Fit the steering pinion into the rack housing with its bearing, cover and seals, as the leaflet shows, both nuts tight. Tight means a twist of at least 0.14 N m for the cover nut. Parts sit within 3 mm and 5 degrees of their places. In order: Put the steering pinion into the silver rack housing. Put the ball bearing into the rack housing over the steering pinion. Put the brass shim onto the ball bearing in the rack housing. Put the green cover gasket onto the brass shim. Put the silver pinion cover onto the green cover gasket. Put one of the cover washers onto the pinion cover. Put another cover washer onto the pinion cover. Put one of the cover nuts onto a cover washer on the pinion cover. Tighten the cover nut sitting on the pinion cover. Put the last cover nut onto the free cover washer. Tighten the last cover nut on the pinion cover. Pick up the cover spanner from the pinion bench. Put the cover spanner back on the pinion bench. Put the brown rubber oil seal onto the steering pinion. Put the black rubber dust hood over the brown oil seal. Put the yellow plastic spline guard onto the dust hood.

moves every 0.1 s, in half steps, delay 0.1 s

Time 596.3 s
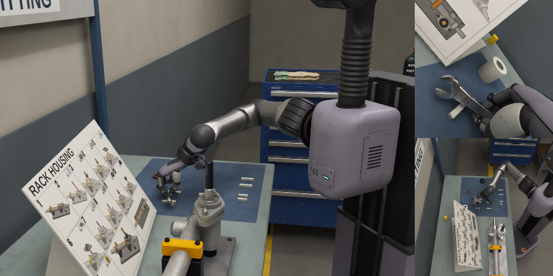C518 R471643542500600501400500505000t513541600i519544603m505544603r492534552e543597601

Rt502509496r500500498
R502494498r500500498
R502490498r500501498
R502486498m500495498
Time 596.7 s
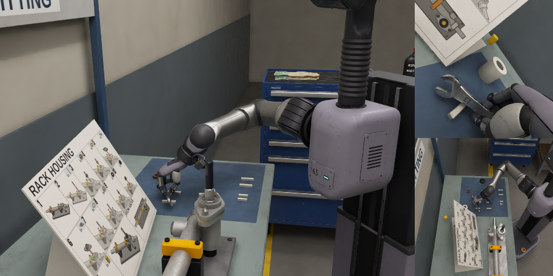C518 R471643542500600501400500505000t513541600i519544604m505544603r492534549e543597601

R500484498
R500480498t501509496r499501499
R500476498
R502476498i499494498
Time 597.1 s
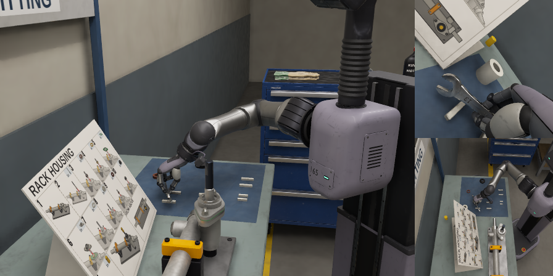C518 R471640542500600501400500505000t514542601i519544604m505544603r492535548e543597601

R502480498
Rt501510495
R500494498i498493497m500494497
hold
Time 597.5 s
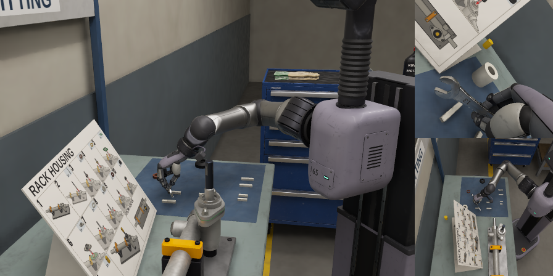C518 R471637542500600501400500505000t514542601i520543604m505544603r491536547e543597601

hold
hold
R502496496500502496500
R503494494501506492500
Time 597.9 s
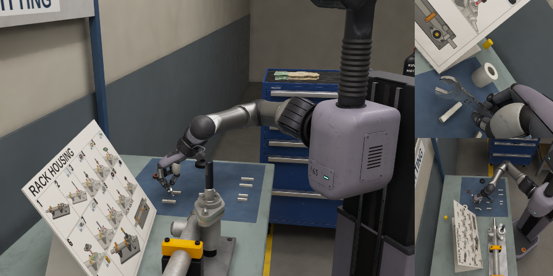C518 R471637542500600501400500505000t514542601i520543604m506543603r491536547e543597601

R503492492501508488500
R503490490503510486500
R505486488504514482500
R505484488504516480500
